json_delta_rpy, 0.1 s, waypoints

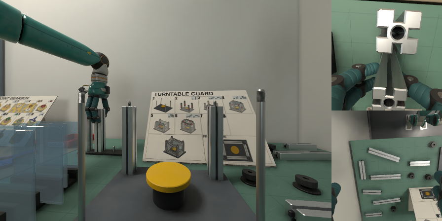R 305 -433 429, 0 0 -100, 0 100 0, 126, tips 0 -75 146, 12 74 147, -12 74 147. L 616 324 142, 0 0 -100, 100 0 0, 17, tips 0 17 144, 12 -17 146, -12 -18 146. Base. Head 6 0. Camera 191 9 177, 100 10 0, 10 -100 0

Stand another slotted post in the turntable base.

{"right": {"position": {"x": -0.1, "y": -0.1, "z": -0.1}}, "left": {"position": {"x": 0.0, "y": 0.0, "z": 9.3}, "rotation": {"roll": 0.0, "pitch": -0.3, "yaw": -0.3}, "grip": 0.02, "thumb": {"thumb_x": 0.0, "thumb_y": -21.5, "thumb_z": -10.0}, "index": {"index_x": 0.0, "index_y": 17.2, "index_z": -6.6}, "middle": {"middle_x": 0.0, "middle_y": 17.0, "middle_z": -7.0}}, "head": {"pan": -0.7, "tilt": 0.2}}
